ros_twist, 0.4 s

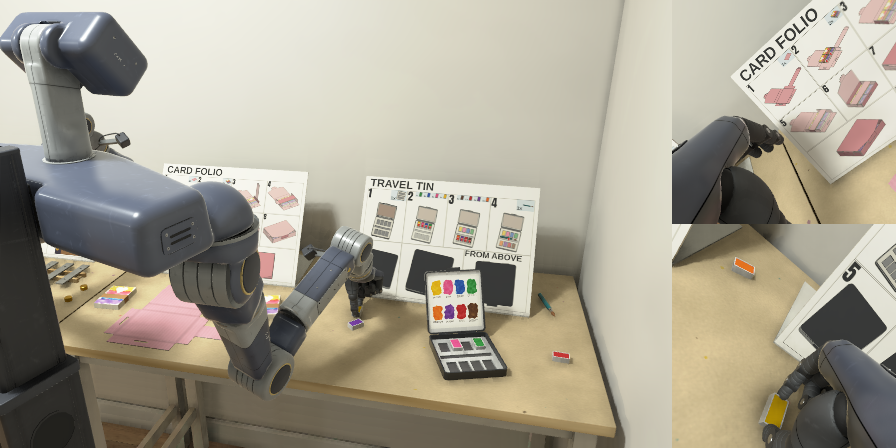R 583 -149 18, 0 0 -100, 96 27 0, 15, tips 15 24 124, 15 66 125, 7 43 71, -10 40 63, -21 40 56. L 427 421 238, 0 -1 -100, -97 -25 1, 96, tips 15 12 123, 21 -106 124, 4 -106 125, -13 -107 122, -28 -104 102. Base. Camera -427 -725 695, 79 49 -37, 53 -85 -2

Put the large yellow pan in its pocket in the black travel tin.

right_twist: {linear: {x: -0.001, y: -0.012, z: 0.041}, angular: {x: 0.00, y: -0.02, z: -0.01}}
right_gripper: {position: 0.001}
right_thumb: {thumb_x: 0.000, thumb_y: 0.000, thumb_z: 0.000}
right_index: {index_x: 0.000, index_y: 0.000, index_z: 0.000}
right_middle: {middle_x: 0.000, middle_y: 0.000, middle_z: -0.007}
right_ring: {ring_x: 0.000, ring_y: 0.000, ring_z: -0.007}
right_little: {little_x: -0.001, little_y: -0.001, little_z: -0.003}
left_twist: {linear: {x: 0.000, y: 0.000, z: 0.000}, angular: {x: 0.00, y: 0.00, z: 0.00}}
left_gripper: {position: 0.096}
left_thumb: {thumb_x: 0.000, thumb_y: 0.000, thumb_z: 0.000}
left_index: {index_x: 0.000, index_y: 0.000, index_z: 0.000}
left_middle: {middle_x: 0.000, middle_y: 0.000, middle_z: 0.000}
left_ring: {ring_x: 0.000, ring_y: 0.000, ring_z: 0.000}
left_little: {little_x: 0.000, little_y: 0.000, little_z: 0.000}
cmd_vel: {linear: {x: 0.000, y: 0.000}, angular: {z: 0.000}}
